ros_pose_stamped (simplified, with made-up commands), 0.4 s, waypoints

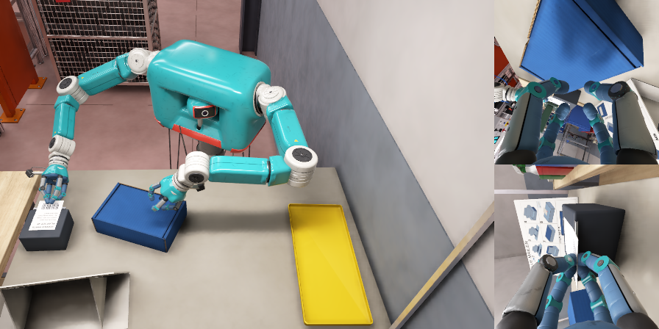R 610 -256 80, 83 49 -26, -52 51 -68, 0, tips 0 -7 123, 6 0 123, 0 7 123, -7 0 123. L 501 99 163, 18 -55 -81, -4 82 -57, 30, tips 0 22 123, 22 0 123, 0 -22 123, -21 0 123. Base. Camera 1076 605 1061, -67 -26 -70, -43 90 7
right_pose: {position: {x: 0.6097, y: -0.2565, z: 0.0796}, orientation: {x: -0.487, y: 0.628, z: -0.075, w: 0.603}}
right_gripper: {position: 0.0000}
right_thumb: {thumb_x: 0.0000, thumb_y: -0.0066, thumb_z: 0.1229}
right_index: {index_x: 0.0064, index_y: 0.0000, index_z: 0.1234}
right_middle: {middle_x: 0.0000, middle_y: 0.0067, middle_z: 0.1230}
right_ring: {ring_x: -0.0074, ring_y: 0.0000, ring_z: 0.1232}
left_pose: {position: {x: 0.5013, y: 0.0994, z: 0.1632}, orientation: {x: -0.048, y: 0.951, z: -0.294, w: 0.082}}
left_gripper: {position: 0.0300}
left_thumb: {thumb_x: 0.0000, thumb_y: 0.0218, thumb_z: 0.1234}
left_index: {index_x: 0.0217, index_y: 0.0000, index_z: 0.1229}
left_middle: {middle_x: 0.0000, middle_y: -0.0216, middle_z: 0.1233}
left_ring: {ring_x: -0.0213, ring_y: 0.0000, ring_z: 0.1233}
base: {forward: 0.0000, left: 0.0000, turn_left: 0.000}

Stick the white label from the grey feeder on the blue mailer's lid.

right_pose: {position: {x: 0.6036, y: -0.2481, z: 0.1563}, orientation: {x: -0.483, y: 0.632, z: -0.078, w: 0.601}}
right_thumb: {thumb_x: 0.0000, thumb_y: 0.0028, thumb_z: 0.1178}
right_index: {index_x: -0.0087, index_y: 0.0000, index_z: 0.1142}
right_middle: {middle_x: 0.0000, middle_y: -0.0068, middle_z: 0.1144}
right_ring: {ring_x: 0.0069, ring_y: 0.0000, ring_z: 0.1151}
left_pose: {position: {x: 0.5012, y: 0.0993, z: 0.1635}, orientation: {x: -0.048, y: 0.951, z: -0.294, w: 0.082}}
left_gripper: {position: 0.0302}
left_thumb: {thumb_x: 0.0000, thumb_y: 0.0220, thumb_z: 0.1234}
left_index: {index_x: 0.0219, index_y: 0.0000, index_z: 0.1237}
left_middle: {middle_x: 0.0000, middle_y: -0.0219, middle_z: 0.1236}
left_ring: {ring_x: -0.0213, ring_y: 0.0000, ring_z: 0.1234}
